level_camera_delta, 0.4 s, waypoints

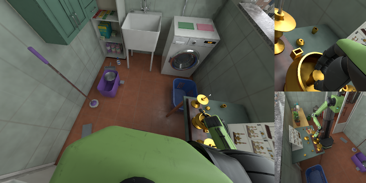R 516 712 135, 3 100 4, 97 -4 26, 20, tips 11 29 124, 24 64 125, 7 64 124, -10 43 56. Base. Camera 886, 0 88 47, 100 0 0

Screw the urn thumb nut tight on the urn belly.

R500500499500501501486t501503500i500499500m500499500r500500500 B500500500
